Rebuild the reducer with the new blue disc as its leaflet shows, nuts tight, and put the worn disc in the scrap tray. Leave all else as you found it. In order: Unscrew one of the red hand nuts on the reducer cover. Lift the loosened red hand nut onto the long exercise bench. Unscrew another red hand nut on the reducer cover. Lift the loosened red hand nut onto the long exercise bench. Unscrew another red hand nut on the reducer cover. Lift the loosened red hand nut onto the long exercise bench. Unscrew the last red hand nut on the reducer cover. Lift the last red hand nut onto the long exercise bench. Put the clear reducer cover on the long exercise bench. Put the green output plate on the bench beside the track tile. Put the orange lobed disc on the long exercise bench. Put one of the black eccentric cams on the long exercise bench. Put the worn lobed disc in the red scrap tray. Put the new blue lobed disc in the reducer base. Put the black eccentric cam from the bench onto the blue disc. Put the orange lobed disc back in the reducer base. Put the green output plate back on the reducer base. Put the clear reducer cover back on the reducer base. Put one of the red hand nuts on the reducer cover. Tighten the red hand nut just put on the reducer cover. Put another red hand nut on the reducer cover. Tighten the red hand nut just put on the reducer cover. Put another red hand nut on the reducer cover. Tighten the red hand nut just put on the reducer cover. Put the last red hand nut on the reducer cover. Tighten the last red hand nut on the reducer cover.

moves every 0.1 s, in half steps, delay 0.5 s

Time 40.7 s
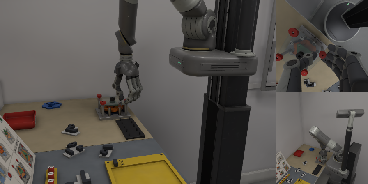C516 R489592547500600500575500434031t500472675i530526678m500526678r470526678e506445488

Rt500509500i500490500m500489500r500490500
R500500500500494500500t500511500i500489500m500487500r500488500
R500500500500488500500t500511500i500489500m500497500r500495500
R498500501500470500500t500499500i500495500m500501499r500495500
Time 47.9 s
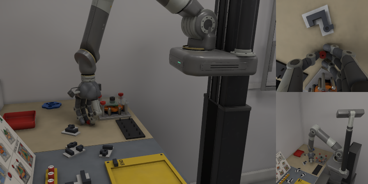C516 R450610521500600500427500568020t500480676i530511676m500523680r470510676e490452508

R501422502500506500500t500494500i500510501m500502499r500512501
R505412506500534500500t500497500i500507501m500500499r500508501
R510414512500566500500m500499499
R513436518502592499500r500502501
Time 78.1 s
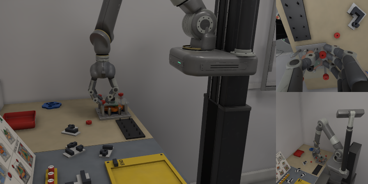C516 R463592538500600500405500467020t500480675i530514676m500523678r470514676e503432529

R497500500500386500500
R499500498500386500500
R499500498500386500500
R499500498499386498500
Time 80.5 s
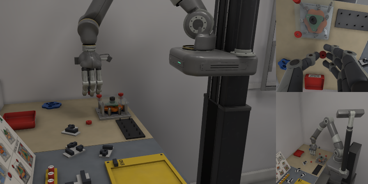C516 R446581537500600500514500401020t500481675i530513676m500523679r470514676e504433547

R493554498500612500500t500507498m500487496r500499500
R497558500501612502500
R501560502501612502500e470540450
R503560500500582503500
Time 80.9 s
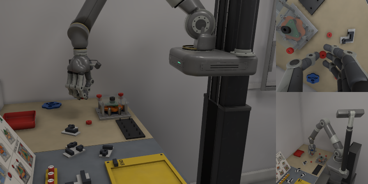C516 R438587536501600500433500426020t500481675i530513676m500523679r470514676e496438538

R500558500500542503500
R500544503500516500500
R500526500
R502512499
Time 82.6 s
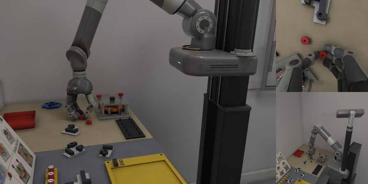C516 R437609536500600500403500523024t500478675i530515676m500526679r470515676e485453526

R516460528500606497500
R515476529500612497500
R515484529500614500500
R518490530500612500500
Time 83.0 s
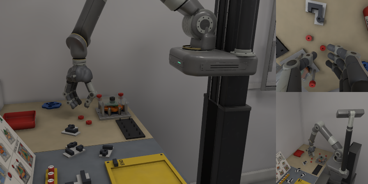C516 R438591538500600500408500540034t500471675i530526678m500528678r470526678e495440523

R518494530502612499500
R516498531502612499500
R515500529500612500500
R516500531500612500500
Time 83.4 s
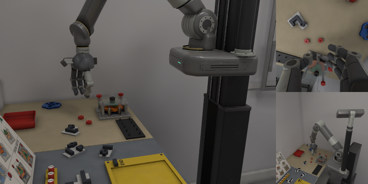C516 R442583544500600500465500594034t500470676i530527678m500528678r470527678e499438516

R519500531502612499500
R518500530502612499500
R516500528500612500500
R516502531500612500500
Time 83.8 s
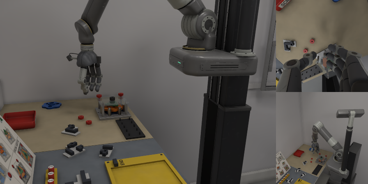C516 R445582549500600500539500592034t500470676i530527678m500528678r470527678e499440510

R516504531502612499500
R516512528502610499500
R515522527500604500500
R510538521500572500500
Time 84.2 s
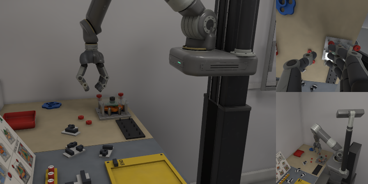C516 R449581557500600500598500519034t500470676i530527678m500528678r470527678e496447500

R506548513500536500500
R503540503500514500500
R502522499
R502508499
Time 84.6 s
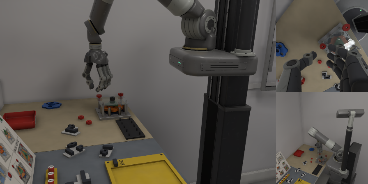C516 R453583563500600500578500438034t500470676i530527678m500528678r470527678e492458493

hold
hold
R498500501500498500500t500509500i500492500m500492500r500492500
R498500501500496500500t500513500i500489500m500488500r500489500
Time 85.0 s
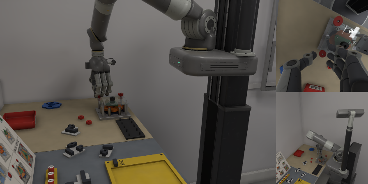C516 R454591566500600499559499419034t500470676i530527678m500528678r470527678e488465493

R500500500500494500500t500513500i500488500m500488500r500489500
R500500500500488500500t500500499i500502500m500500499r500502500
R500500500500472500500t500502497i500503499m500499498r500503499
R500500500500450500500t500507495i500501498m500496497r500501498
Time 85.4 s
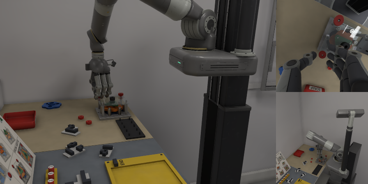C516 R454592565500600500559500420034t500470676i530527678m500528678r470527678e488466493

R500500500500422500500t500511495i500497498m500494497r500497498
R500500500500400500500t500509496
R500498497500390500500t500510497i500496500m500492498r500496500
R502498499500386500500t500509497m500491498
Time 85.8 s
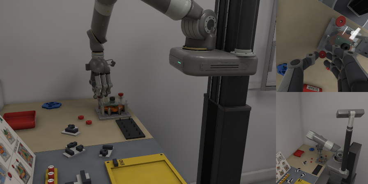C516 R454592565500600500569499428022t500478676i530520678m500523678r470520678e488464494

R502498499500384500500i500498500
R502498499500384500500t500509497i500498500m500490498r500498500
R503498500500384500500
R503498500498384501500m500489497
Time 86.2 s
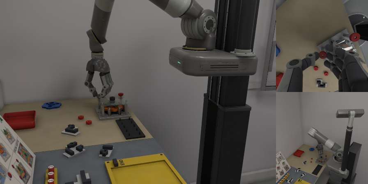C516 R453593565500600500599499490020t500480674i530517676m500523677r470518676e489456502

R503498500498384501500t500510497r500499500
R503500500500384500500i500499500
R501500502500386500500
R503500503500386500500m500489497r500499500
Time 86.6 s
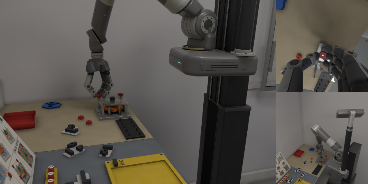C516 R454592565501600500570499571019t500481675i530515676m500523678r470515676e491447514

R503500503499384498500t500511497m500488497
R501500504499384498500i500499500
R500500503500384500500
R500500503500384500500
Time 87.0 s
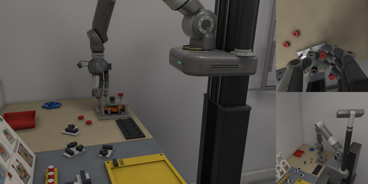C516 R454592564500600500489500599019t500481675i530514676m500523678r470514676e494441526

R500500503499386498500
R500502503499386498500
R498502504498384501500
R497500503498384501500e510498542
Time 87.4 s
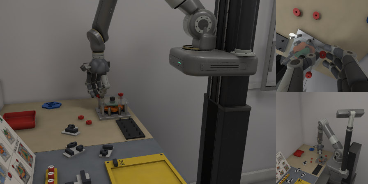C516 R455592565500600500416500554019t500481676i530513676m500523679r470513676e497438538

R498500501500384500500
R497502500502384499500t500512496i500498500m500486496r500498500
R497502500499386498500
R497502500499386498500
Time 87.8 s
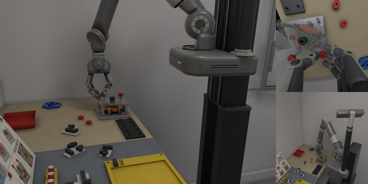C516 R455592565500600500402500479019t500481676i530513676m500523679r470513676e499437546

R499502498500384500500
R499502498500384500500
R500502497500384500500
R500502497499386498500
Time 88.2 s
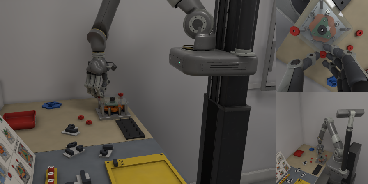C516 R454592566500600500465500406019t500481676i530512676m500523679r470512676e502437557

R500502497499386498500
R500502497500388500500
R502502499500412500500
R502502499500442500500
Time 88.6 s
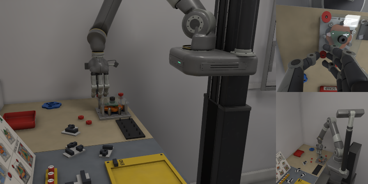C516 R454592566500600500551500414019t500482676i530511676m500523679r470511676e505438567

R503502500500470500500
hold
R503502500
hold
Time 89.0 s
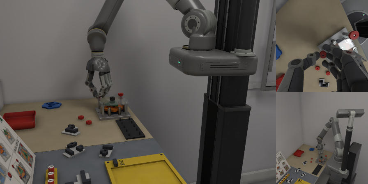C516 R453592565500600500597500477018t500482676i530511676m500524679r470511676e507440575

Rt500508497m500488496
Rt500503499m500495499
R503502500500506500500t500499500i500501500m500501500r500501500
R503502500500516500500t500498500i500502500m500502500r500502500
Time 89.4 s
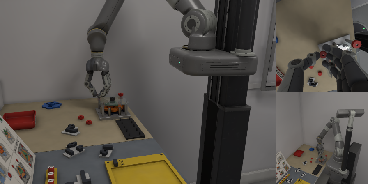C516 R453592565500600500600500491018t500482676i530511676m500524679r470511676e508441576

R501502502500528500500t500497500i500504500m500504500r500504500
R501502502500560500500t500497500i500505500m500504500r500505500
R501500502500592500500t500492499i500511501m500505499r500510501
R501498502500608500500t500492499i500511501m500502499r500510501
R501500502500610500500i500509501m500499499r500508501
R501500502500610500500t500498500i500505501r500505501
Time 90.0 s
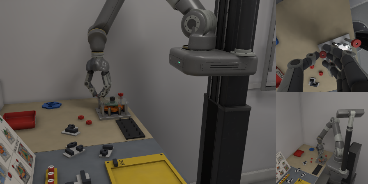C516 R453592565500600500599500485022t500480676i530512676m500525679r470512676e507441576

R501500502500610500500m500497500
R502498499500610500500m500498500
R502498499500612500500
R502500499500610500500
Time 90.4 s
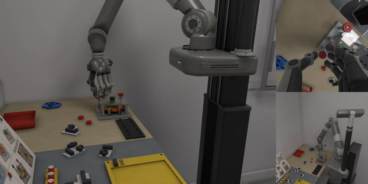C516 R454592566500600500564500423034t500472676i530523677m500529678r470522677e505438568

R502500499500610500500
R502500499500610500500
R502500499500610500500
R502500499499610498500
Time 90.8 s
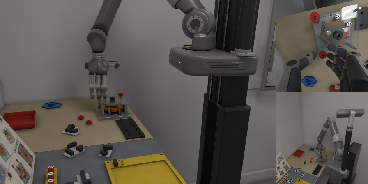C516 R454592566500600500495500400032t500471676i530526678m500527678r470525678e503437562

R502500499499610498500
R500500497500610500500
R500500497502610499500
R500500497502610499500
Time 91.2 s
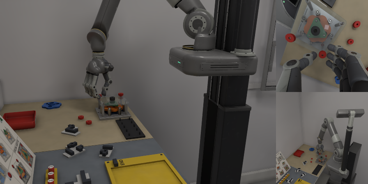C516 R454592565500600500415500447032t500471676i530526678m500526678r470526678e500436551

R499500498500610500500
R499500498501610502500
R499500498501610502500
R499500498500610500500
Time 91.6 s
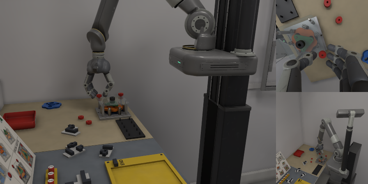C516 R455592565500600500404500529032t500471676i530526678m500526678r470526678e498437542

R498500501500608500500
R498500501500608500500
R498502501500610500500
R497500500502610499500e486532435
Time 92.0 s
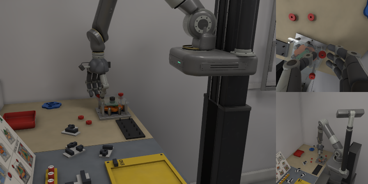C516 R454592565500600500450500587032t500471676i530526678m500526678r470526678e496439534

R497500500502610499500
R498500501500610500500
R500500503500610500500
R500502503500610500500
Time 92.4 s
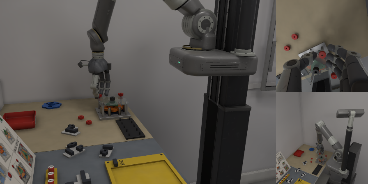C516 R454592565500600500532500595032t500471676i530526678m500526678r470526678e493442523

R500502500502610499500
R501500502502610499500
R501500502500606500500
R503500503500586500500
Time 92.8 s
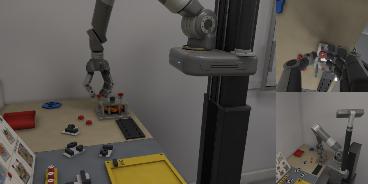C516 R454592565500600500592500538032t500471676i530526678m500526678r470526678e490450510

R501500502500558500500
R500500500500528500500
R500502500500508500500
hold
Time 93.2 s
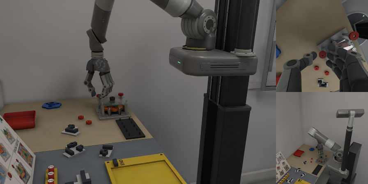C516 R454592565500600500585500447032t500471676i530526678m500526678r470526678e488461497

hold
R500498500500498500500t500503500i500497500m500496500r500497500
R500498500500496500500t500511500i500489500m500488500r500489500
R500500500500494500500t500511500i500489500m500488500r500489500
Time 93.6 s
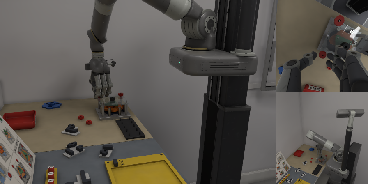C516 R454592565500600500559500419032t500471676i530526678m500526678r470526678e488465493

R500500500500488500500t500502500i500501500m500499499r500501500
R498500501500470500500t500499499i500504500m500499498r500504500
R498502501500450500500t500504497i500502499m500496497r500502499
R500500500500424500500t500509495i500497498m500493497r500497498
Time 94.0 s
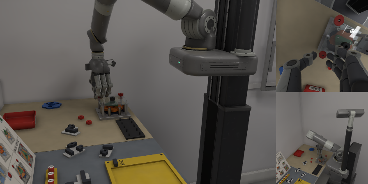C516 R454592565500600500560500420031t500472676i530525678m500526678r470525678e488465494

R500498500501400502500t500508496
R500500500501388502500t500509497i500495499m500491498r500495499
R503498500500386500500
R503498500500384500500t500507498m500490498
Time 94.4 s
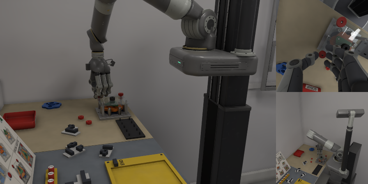C516 R454592565500600499573499431023t500477676i530521678m500523678r470521678e488462496

R502500499500384500500t500508498m500490497
R503500500500384500500i500499500r500499500
R501500502500384500500m500489497
R501500502500384500500t500509497i500499500r500499500
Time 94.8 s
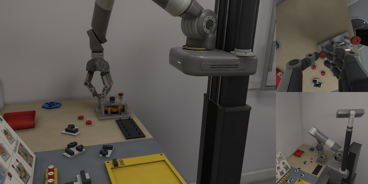C516 R454592565500600500600500501020t500480674i530517676m500523678r470517676e490453506

R501500502500384500500
R501500502500386500500i500499500
R501500502499386498500
R501500502499384498500
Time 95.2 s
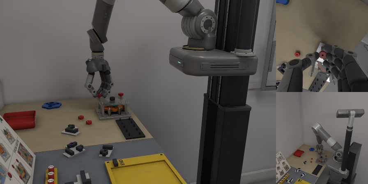C516 R454592565500600500562500579019t500480675i530515676m500522678r470515676e492445518

R501500502500384500500
R501500502500384500500
R500500503499384498500
R500500503499386498500
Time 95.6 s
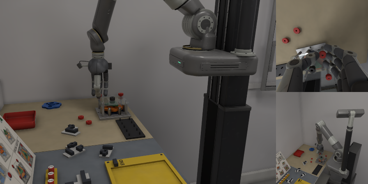C516 R454592565500600500478500598019t500480675i530514676m500522679r470514676e495440530

R500500500500386500500
R500502500500384500500
R498500501499384498500
R498500501499386498500
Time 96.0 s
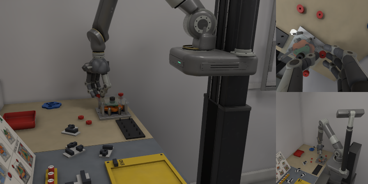C516 R455592565500600501410500544019t500480675i530514676m500522679r470514676e498437541

R498502501499386498500
R500500500500384500500m500488496r500499500
R500500500498384501500
R500502500500384500500
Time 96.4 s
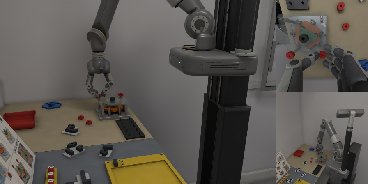C516 R455592565500600501409500458019t500480675i530514676m500522679r470514676e500436551

R500502500500386500500
R499500498499386498500
R500500500499386498500
R500502500500384500500
